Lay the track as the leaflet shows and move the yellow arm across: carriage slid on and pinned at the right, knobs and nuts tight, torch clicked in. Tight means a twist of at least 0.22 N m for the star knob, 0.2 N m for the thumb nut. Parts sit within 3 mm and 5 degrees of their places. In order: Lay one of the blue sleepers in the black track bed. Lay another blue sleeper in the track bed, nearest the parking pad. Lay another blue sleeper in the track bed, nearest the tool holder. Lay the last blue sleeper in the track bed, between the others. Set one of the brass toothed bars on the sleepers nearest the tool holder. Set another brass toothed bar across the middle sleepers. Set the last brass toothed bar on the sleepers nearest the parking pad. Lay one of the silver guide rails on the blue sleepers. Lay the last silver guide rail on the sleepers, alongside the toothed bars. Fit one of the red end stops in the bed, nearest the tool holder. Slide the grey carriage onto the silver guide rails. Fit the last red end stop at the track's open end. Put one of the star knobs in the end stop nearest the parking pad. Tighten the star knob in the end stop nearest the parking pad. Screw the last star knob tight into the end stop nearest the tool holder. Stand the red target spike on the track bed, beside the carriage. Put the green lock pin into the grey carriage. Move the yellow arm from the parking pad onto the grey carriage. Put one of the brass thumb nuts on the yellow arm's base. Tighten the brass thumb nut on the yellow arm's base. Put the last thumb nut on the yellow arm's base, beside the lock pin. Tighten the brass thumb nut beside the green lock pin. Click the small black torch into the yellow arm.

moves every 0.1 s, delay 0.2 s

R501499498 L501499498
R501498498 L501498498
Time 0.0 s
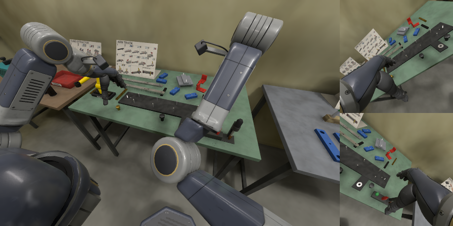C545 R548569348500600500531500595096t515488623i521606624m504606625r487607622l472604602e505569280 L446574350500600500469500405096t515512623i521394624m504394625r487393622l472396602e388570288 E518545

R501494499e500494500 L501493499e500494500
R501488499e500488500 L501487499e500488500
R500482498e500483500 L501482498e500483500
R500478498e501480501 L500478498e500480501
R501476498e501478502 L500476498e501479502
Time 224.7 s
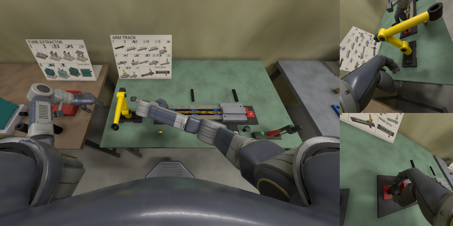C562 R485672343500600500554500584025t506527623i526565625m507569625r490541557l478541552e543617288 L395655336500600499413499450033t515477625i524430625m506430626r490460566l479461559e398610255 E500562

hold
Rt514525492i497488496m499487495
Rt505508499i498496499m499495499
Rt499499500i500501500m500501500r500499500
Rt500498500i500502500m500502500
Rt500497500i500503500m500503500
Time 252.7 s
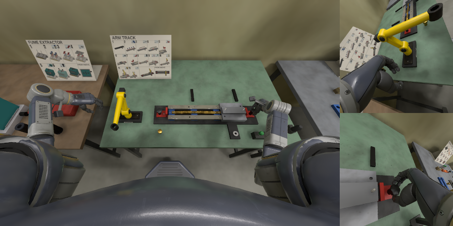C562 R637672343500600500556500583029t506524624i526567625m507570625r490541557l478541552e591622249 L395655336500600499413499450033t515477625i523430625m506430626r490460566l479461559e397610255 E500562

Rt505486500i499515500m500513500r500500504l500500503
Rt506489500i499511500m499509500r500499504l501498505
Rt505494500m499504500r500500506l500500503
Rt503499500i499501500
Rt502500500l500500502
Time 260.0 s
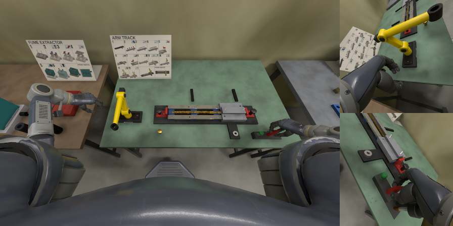C562 R650667305500600500450500587014t516531625i524559625m506561626r490540563l479539557e608609237 L395655336499600499413499450033t515477625i523430625m506430626r490460566l479461559e396610255 E500562

R500482499r500500497l500500498
R499480499
R499487499t501517494i499493497m500489495r500501497l500500498
R500496498500500501500t501519494i498492498m500488495l500501498
R500499499t501521493i498491497m500487494
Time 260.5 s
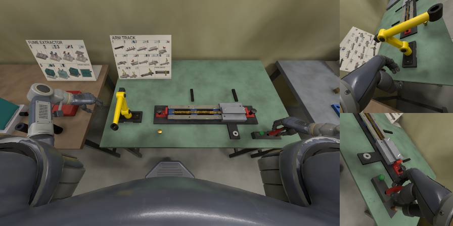C562 R650660305500600500450500587013t516532625i524559625m506561626r490540559l479540553e608608236 L395655336499600499413499450033t515477625i524430625m506430626r490460566l479461559e396610255 E500562

Rr499501499
Rl500501499
Rr500501499
R495499503500497500500
R485499510500491499500
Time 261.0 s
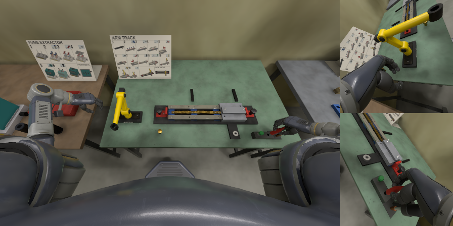C562 R650660305499600500450500587013t516532625i524559625m506561626r490541557l478541551e608608236 L395655336499600499413499450033t515477625i523430625m506430626r490460566l479461559e396610255 E500562

R477499517500486499500r499502499
R473498520500483500500
R472498521500482500500
R472498520501482500500e505495515
R472498516501482500500
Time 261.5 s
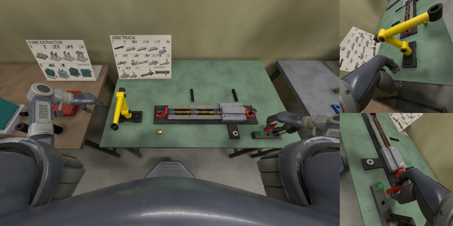C562 R642659312500600499435501576013t516532625i524559625m506561626r490543556l478542551e609608240 L395655336499600500413499450033t515477625i523430625m506430626r490460566l479461559e396610256 E500562

R472498510500482500500
R471498504500482500500
R470498498500482500500
R470498492501482500500
R471498486501482500500
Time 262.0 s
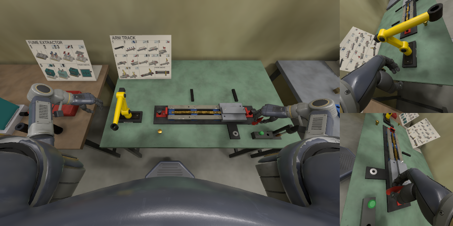C562 R626659320501600500413501549013t516532625i524559625m506561626r490543556l478542551e610607247 L395655336499600499413499450033t515477625i523430625m506430626r490460566l479461559e396610255 E500562

R471499482500482501500
R471498480500482501500e496505490
R473501481500483500500
R477506483500486500500
R485511488500491500500
